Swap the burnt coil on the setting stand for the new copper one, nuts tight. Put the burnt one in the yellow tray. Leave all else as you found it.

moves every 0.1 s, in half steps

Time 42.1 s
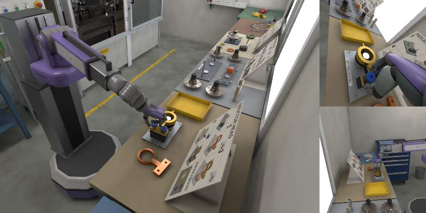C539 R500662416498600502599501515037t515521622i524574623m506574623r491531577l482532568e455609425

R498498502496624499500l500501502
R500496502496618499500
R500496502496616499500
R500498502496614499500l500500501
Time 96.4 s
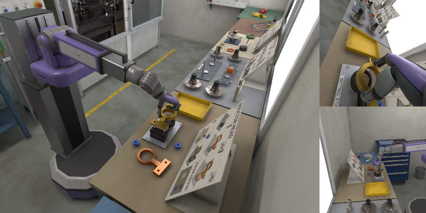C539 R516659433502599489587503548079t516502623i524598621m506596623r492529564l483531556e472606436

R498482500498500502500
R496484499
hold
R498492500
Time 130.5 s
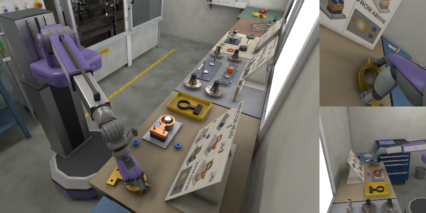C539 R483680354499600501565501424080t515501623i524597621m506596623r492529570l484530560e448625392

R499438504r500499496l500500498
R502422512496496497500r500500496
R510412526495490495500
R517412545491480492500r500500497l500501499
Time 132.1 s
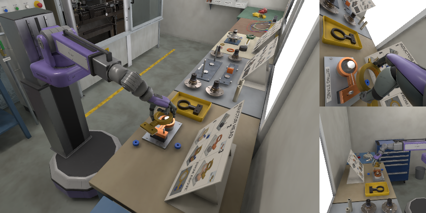C539 R511651419513598488597490524080t516501623i524597621m507595623r492529564l483531556e459602431

R536530587504454525500
R526524561505466519500
R514512537504480513500
R506504515501490506500
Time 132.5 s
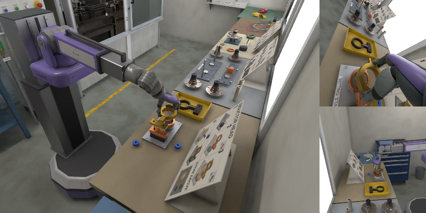C539 R516656433502600492588502547080t516501623i524597621m507595623r492529564l483531556e471604435

hold
R498496500
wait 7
R496494499
hold
hold
hold
R496496501
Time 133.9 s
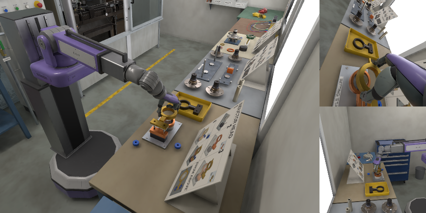C539 R516657433501600492588502548080t516501623i524597621m507595623r492529564l483531556e472604434

R494498501502498502500
R494502501504496503500
R494504501504496501500
R496506501504498501500
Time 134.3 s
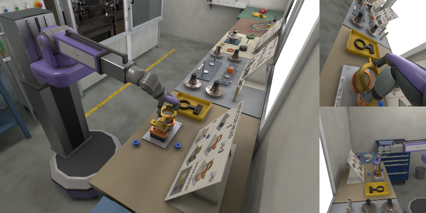C539 R516658433501600495587502550080t516501623i524597621m507595623r492529564l483531556e472606433

R496506499
R496506499
R496506499500500500500
R496508499
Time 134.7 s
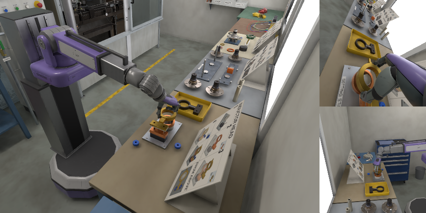C539 R516660434500600496586502550080t516501623i525597621m506596623r492529564l483531556e472607433

R498492498
hold
R496486499
hold
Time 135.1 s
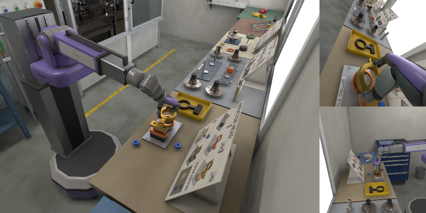C539 R516660434501600496586501550080t516501623i524597621m507596623r492529564l483531556e472607433

hold
hold
R496496499
R496500499500500500500
R496504499t503556483i497478503m499467495
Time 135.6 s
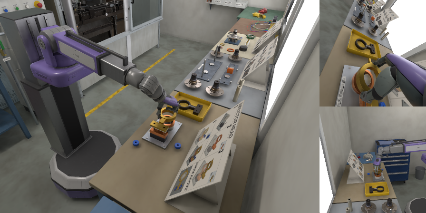C539 R516660434501600497586501550080t515501623i525597621m507596623r492529564l483531556e472607432

R496506499
R496508499
R496508499
R496508499
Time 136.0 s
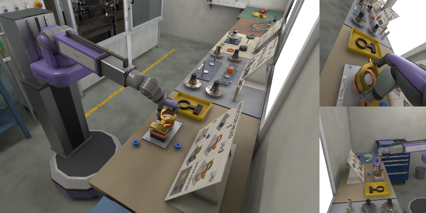C539 R516663434501600497586501550080t515502623i524597621m506596623r492529564l483531556e472609432

R496506499
R496506499
R496510499
R496494499498500500500
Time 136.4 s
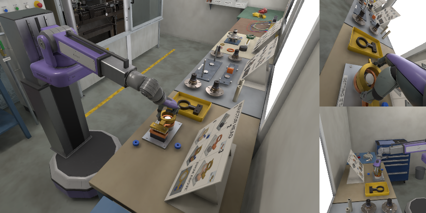C539 R516664434500600496586503550080t515502623i524597621m505596623r492529564l483531556e473610433

R496490497
hold
hold
hold
hold
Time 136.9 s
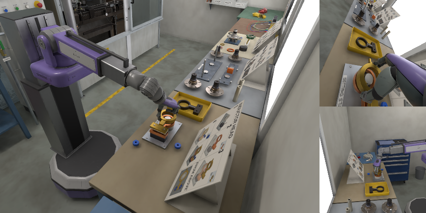C539 R516663434500600495586502550080t515502623i524597621m505596623r492529564l483531556e473610433

R496492499
R498490500
R498490500
hold
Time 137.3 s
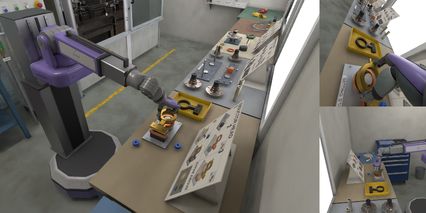C539 R516662433500600496586502550080t515502623i523597621m505596623r492529564l483531556e473609433

hold
hold
R496496501
R496500501
R496504499t503556483m501466495
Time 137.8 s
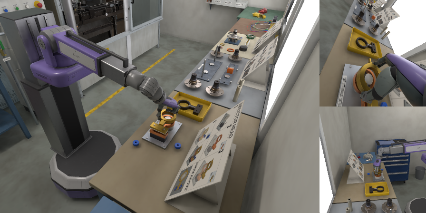C539 R516663434500600496586502550080t515502623i523597621m505596623r492529564l483531556e472610433

R498508500
R498508500
R498506502498500500500
R498504502496500499500
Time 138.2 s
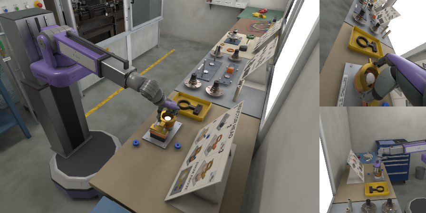C539 R516665434500600495586502550080t515502623i524597621m506596623r492529564l483531556e473612433

R498504502494500499500
R498502502
hold
R498496500
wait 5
Rt503555484i498480502m500467495
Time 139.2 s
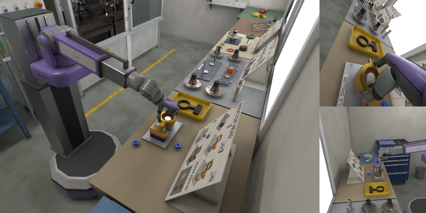C539 R516666434501600493586502550080t515502623i524597621m506596623r492529564l483531556e472612434

R498500500502500500500t500528498i499491502m500484500r500500499
Rt500499500i499500500m500501500r500500501l499500500
Ri500501500r499500500l499500500
R498498500r500500499l501500500
Rt500501500i500501500m500501500r500500499l501500500
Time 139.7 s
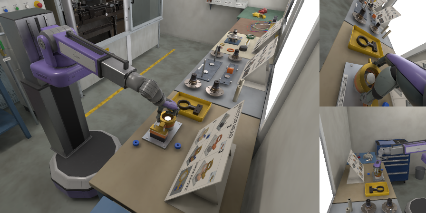C539 R516666434501600494586502550085t515499623i524599621m506598623r492529564l482531556e472612434

R498496500t501500500m500501500
Rt500496499i500504498m500505500r500500502l500500502
R498492500t500492498i500505498m500506500r500499505l501499505
R498474500504500501500t500490499i500504499r499501510l500500507
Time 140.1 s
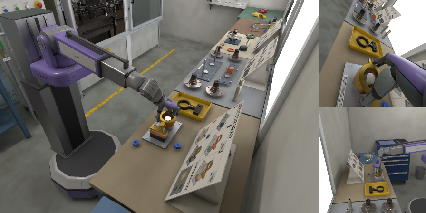C539 R516665434501600494586502550093t515493622i524604619m506603623r492528568l483530559e472612434

R496456499508500501500t500494500i500501500l500501510
R496452499508500501500t500498500
R498460500506500501500t500501500r500501503l500500502
R500476498504500501500r500501503l500501502
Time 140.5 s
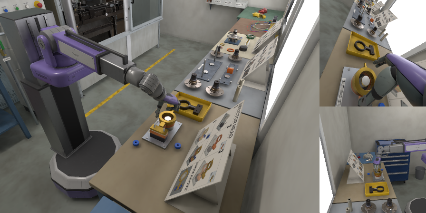C539 R516657434500600499586500550093t515489622i524604619m506604623r492530575l482531566e473606432

R498490498l500501502
Rl500501504
hold
hold
R508494479498490498500t500504500i500497501m500497499
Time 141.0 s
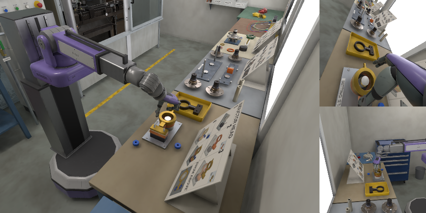C539 R516656434500600499586500550093t515490622i524604619m506604623r491531578l482532570e473605431

R518488452497480495500t500507500i500494502m500494500
R531486422497468495500t500510500i500491503m500491500
R539490403497460495500t500510500i500490503m500490500
R540514395498458498500t500511500i500490502m500489500
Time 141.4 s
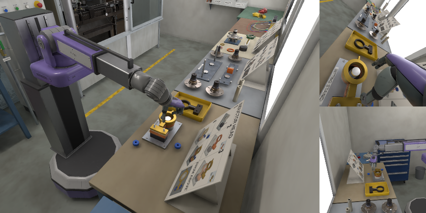C539 R521655420503600498575499566079t515500622i524595622m506595623r491531578l482532570e481603416

R535542402500462502500t500511500i500490501m500489500
R525562421501470504500t500510500i500489501m500489500
R518566442503478505500t500507500i500489500m500489500
R511556459501484504500t500506500i500490500m500495500
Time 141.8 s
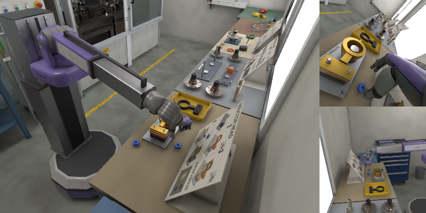C539 R527665404502600500558499581053t515512622i524581623m506581623r491531578l482532570e494613396

R506540475501490504500t500505500i500498500m500495500
R502520488t500506500i500498500m500496500
Rt500501499i499495499m500496499
Rt501517496i498486498m500488497r500499497l500500498
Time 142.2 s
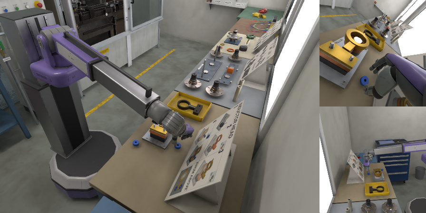C539 R528671401500600500555500584041t515519622i524575623m506575623r491531578l482532570e497618392

Rt500498500i500499500m500499500r500501500l500501501
Rt499498501m500503501r500501500
Rt499495502r500500501
Rl500500501
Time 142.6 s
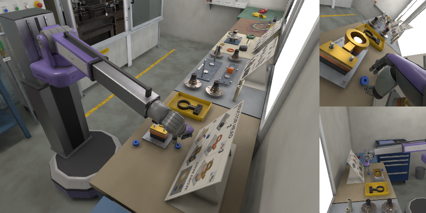C539 R528671401500600500555500584038t515520622i524573623m506574623r491532578l482533570e497618392

Ri500501500
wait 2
R498512500t500499500i500501500m500501500
R496528499
R496538499i500501500
